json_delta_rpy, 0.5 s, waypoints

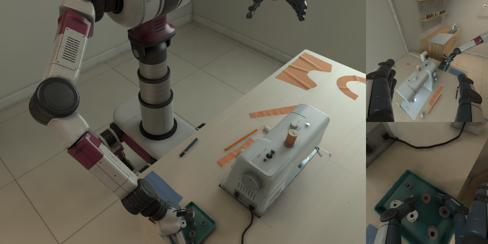R 606 -357 22, 49 38 -79, 61 -79 0, 27, tips 0 -23 145, 23 101 130, 0 21 147, -23 101 130. L 455 144 503, 56 -74 -38, -82 -55 -16, 126, tips 0 76 145, 23 -74 147, 0 -74 147, -23 -74 147. Camera 849 -638 885, -49 49 -71, 70 71 0

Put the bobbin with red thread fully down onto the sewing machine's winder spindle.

{"right": {"position": {"x": 0.2, "y": -0.1, "z": -0.2}, "grip": 0.02, "thumb": {"thumb_x": 0.0, "thumb_y": 7.9, "thumb_z": 0.1}, "index": {"index_x": 0.0, "index_y": 1.0, "index_z": -1.0}, "middle": {"middle_x": 0.0, "middle_y": -6.8, "middle_z": 0.1}, "ring": {"ring_x": 0.0, "ring_y": 1.0, "ring_z": -1.0}}, "left": {"position": {"x": 0.2, "y": 0.0, "z": 0.0}}}
